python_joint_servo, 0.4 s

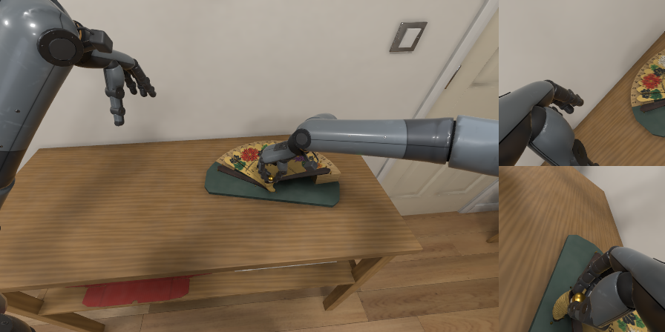R joints 88 47 -95 94 113 -34 -29, 587 8 81, 3 -1 -100, 18 98 0, 10, tips 20 34 124, 25 62 124, 6 59 123, -13 40 67. L joints 30 62 7 127 63 -106 37, 516 319 345, 0 0 -100, -100 0 0, 96, tips 17 13 122, 29 -106 123, 6 -107 125, -18 -107 121. Torso joints 648. Base. Head 8 45. Camera 131 11 585, 70 10 -71, 14 -99 0
right.servo_j([1.540, 0.814, -1.664, 1.633, 1.967, -0.590, -0.505])
right.gripper.move(0.010)
right.move_thumb(0.020, 0.034, 0.124)
right.move_index(0.025, 0.062, 0.124)
right.move_middle(0.006, 0.059, 0.123)
right.move_ring(-0.013, 0.040, 0.067)
left.servo_j([0.529, 1.085, 0.118, 2.211, 1.104, -1.855, 0.653])
left.gripper.move(0.096)
left.move_thumb(0.017, 0.013, 0.122)
left.move_index(0.029, -0.106, 0.123)
left.move_middle(0.006, -0.107, 0.125)
left.move_ring(-0.018, -0.107, 0.121)
torso.move(0.648)
base.move(0.000, 0.000, 0.000)
head.move(0.145, 0.791)

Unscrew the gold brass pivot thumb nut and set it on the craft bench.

right.servo_j([1.401, 0.660, -1.400, 1.320, 2.140, -1.050, -1.163])
right.gripper.move(0.000)
right.move_thumb(0.020, 0.043, 0.121)
right.move_index(0.024, 0.056, 0.123)
right.move_middle(0.006, 0.056, 0.122)
right.move_ring(-0.013, 0.041, 0.066)
